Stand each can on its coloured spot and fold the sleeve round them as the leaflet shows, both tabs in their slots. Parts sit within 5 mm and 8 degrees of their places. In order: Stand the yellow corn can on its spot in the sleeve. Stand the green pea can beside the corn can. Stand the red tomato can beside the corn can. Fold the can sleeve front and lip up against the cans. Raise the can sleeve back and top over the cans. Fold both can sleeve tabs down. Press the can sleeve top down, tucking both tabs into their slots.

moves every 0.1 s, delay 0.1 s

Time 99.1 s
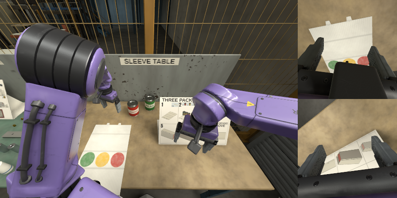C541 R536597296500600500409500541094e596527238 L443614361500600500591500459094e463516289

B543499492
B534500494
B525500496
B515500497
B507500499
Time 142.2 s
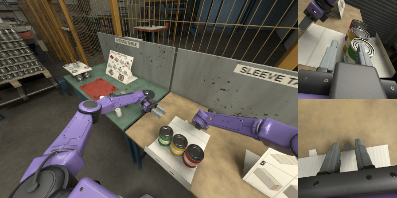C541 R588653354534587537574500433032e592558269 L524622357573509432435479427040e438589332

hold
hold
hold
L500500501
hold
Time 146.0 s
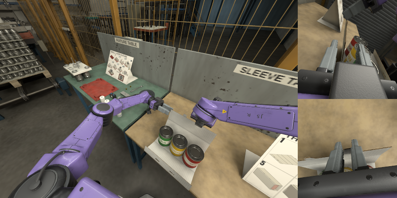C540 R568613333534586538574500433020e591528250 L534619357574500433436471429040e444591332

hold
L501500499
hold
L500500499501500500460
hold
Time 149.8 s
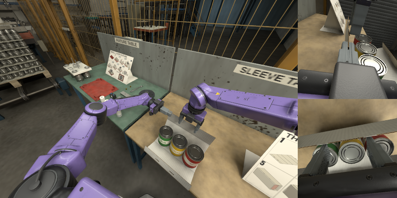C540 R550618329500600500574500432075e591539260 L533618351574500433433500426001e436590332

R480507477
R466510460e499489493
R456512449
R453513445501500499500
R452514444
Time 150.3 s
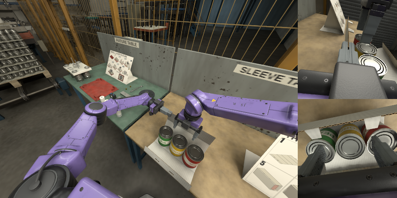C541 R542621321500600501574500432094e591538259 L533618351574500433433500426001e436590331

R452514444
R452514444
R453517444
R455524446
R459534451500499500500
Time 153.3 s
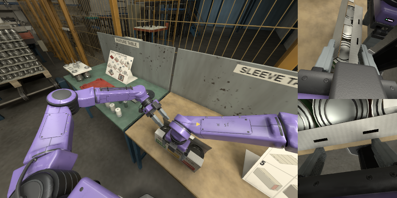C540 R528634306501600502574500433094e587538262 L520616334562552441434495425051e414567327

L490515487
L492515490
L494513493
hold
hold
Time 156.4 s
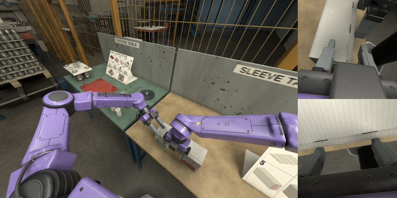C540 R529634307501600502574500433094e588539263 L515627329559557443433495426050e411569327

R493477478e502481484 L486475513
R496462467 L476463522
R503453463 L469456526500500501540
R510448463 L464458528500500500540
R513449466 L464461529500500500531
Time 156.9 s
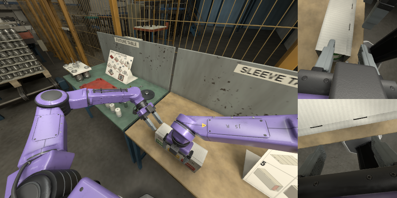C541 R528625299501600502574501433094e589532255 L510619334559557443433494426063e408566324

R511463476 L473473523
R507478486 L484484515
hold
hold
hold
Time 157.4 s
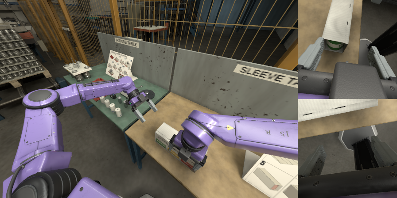C540 R531612290501600502574501433094e595527244 L500609342559557443433494426094e404564322

hold
hold
hold
R500500499
hold
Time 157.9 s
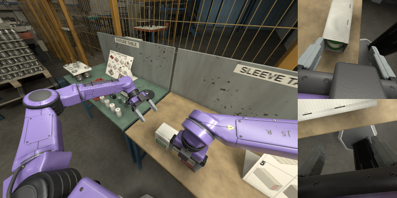C541 R531612290501600502574500433094e595527244 L500609342559557443433494426094e404564322

hold
R500500499
hold
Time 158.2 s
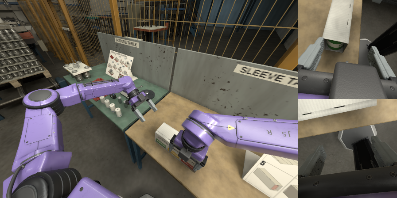C541 R531612290501600502574500433094e595527244 L500609342559557443433494426094e404564322

hold
hold
hold
hold
hold
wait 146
done
